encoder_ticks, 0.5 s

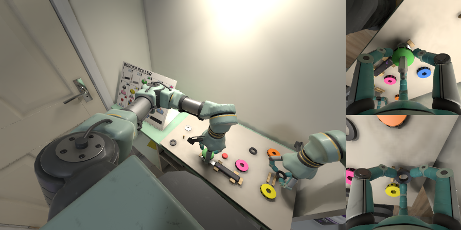R joints 89 27 -109 91 -116 83 -33, 526 -137 880, 0 0 -100, -29 -96 0, 31, tips 0 -23 131, 21 12 132, -21 12 132. L joints 68 36 -78 123 -148 122 124, 393 132 909, 0 0 -100, 15 99 0, 52, tips 0 33 146, 30 -17 146, -30 -17 146. Torso joints 404. Base. Camera 86 55 1440, 50 48 -72, 69 -73 0
3059,2359,809,3080,732,2998,1668,31,0,-23,131,21,12,132,-21,12,132,2818,2453,1158,3453,361,3432,3461,52,0,33,146,30,-17,146,-30,-17,146,404,0,0,2048

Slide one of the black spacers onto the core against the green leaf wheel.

3113,2232,861,3174,730,3082,1880,16,0,-20,130,15,9,129,-15,9,130,2848,2608,1280,3564,428,3540,3613,67,0,42,146,36,-21,146,-36,-21,146,404,0,0,2048
